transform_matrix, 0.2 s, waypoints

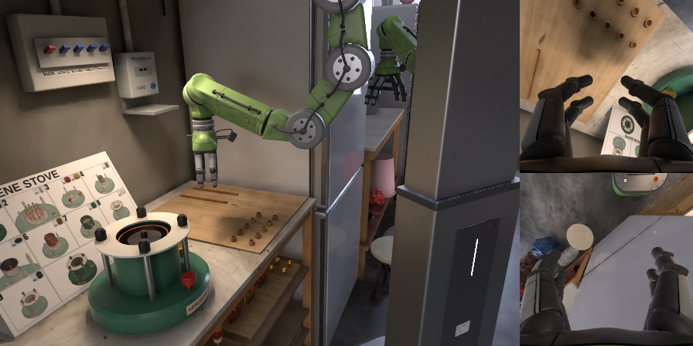R 466 -295 318, 0 0 -100, 0 100 0, 126, tips 18 -74 147, 18 74 147, -18 74 147, -18 -74 147. L 341 457 174, 0 0 -100, -94 33 0, 39, tips 19 28 147, 18 -27 146, -18 -28 146, -18 28 146. Base. Camera -659 726 542, 87 -37 -33, -41 -91 -4
right matrix: -1.000 0.000 -0.002 0.466 0.000 1.000 -0.001 -0.295 0.002 -0.001 -1.000 0.318; gripper: 0.126; thumb: 0.018 -0.074 0.147; index: 0.018 0.074 0.147; middle: -0.018 0.074 0.147; ring: -0.018 -0.074 0.147
left matrix: -0.332 -0.943 0.002 0.341 -0.943 0.332 0.000 0.457 -0.001 -0.002 -1.000 0.174; gripper: 0.039; thumb: 0.019 0.028 0.147; index: 0.018 -0.027 0.146; middle: -0.018 -0.028 0.146; ring: -0.018 0.028 0.146
base: 0.000 0.000 0.000

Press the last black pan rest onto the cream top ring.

done
